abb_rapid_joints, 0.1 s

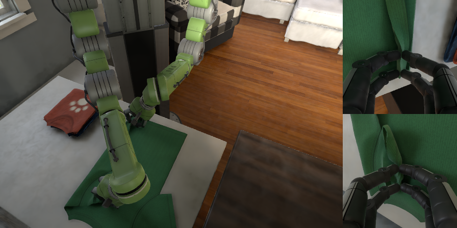R joints -3 16 48 26 100 145 74, 516 -262 782, -34 -37 -87, 59 64 -50, 0, tips 18 -9 144, 18 6 143, -18 8 144, -18 -7 144. L joints -42 -30 56 79 163 131 -130, 239 -113 783, -33 -36 -87, -59 -64 49, 0, tips 18 9 144, 18 -6 143, -18 -7 143, -18 9 144. Torso joints 650. Base. Camera 828 -142 1490, -61 20 -76, 31 95 0
T_ROB_R: MoveAbsJ [-3.1,16.1,48.0,26.5,100.3,144.9,74.0], vmax, fine, tool0;
T_ROB_R: g_MoveTo 0.0;
T_ROB_R: Set_thumb [18.5,-8.6,144.3];
T_ROB_R: Set_index [18.4,6.3,143.3];
T_ROB_R: Set_middle [-18.4,7.7,143.5];
T_ROB_R: Set_ring [-18.4,-6.9,143.5];
T_ROB_L: MoveAbsJ [-42.4,-29.9,56.1,79.3,162.8,130.6,-129.7], vmax, fine, tool0;
T_ROB_L: g_MoveTo 0.0;
T_ROB_L: Set_thumb [18.4,9.4,144.2];
T_ROB_L: Set_index [18.4,-6.4,142.8];
T_ROB_L: Set_middle [-18.4,-7.2,143.2];
T_ROB_L: Set_ring [-18.4,8.5,143.8];
Set_torso [650.2];
Set_base [0.0,0.0,0.0];

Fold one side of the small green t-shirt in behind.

T_ROB_R: MoveAbsJ [-3.2,16.4,47.8,26.4,100.4,144.8,74.1], vmax, fine, tool0;
T_ROB_R: Set_thumb [18.4,10.8,133.6];
T_ROB_R: Set_index [18.4,-19.4,128.1];
T_ROB_R: Set_middle [-18.4,-19.2,127.5];
T_ROB_R: Set_ring [-18.4,19.2,127.5];
T_ROB_L: MoveAbsJ [-41.8,-30.0,56.0,79.4,163.4,130.4,-130.2], vmax, fine, tool0;
T_ROB_L: Set_thumb [18.4,-9.8,133.8];
T_ROB_L: Set_index [18.4,18.2,128.6];
T_ROB_L: Set_middle [-18.4,18.4,128.4];
T_ROB_L: Set_ring [-18.4,-18.7,127.5];
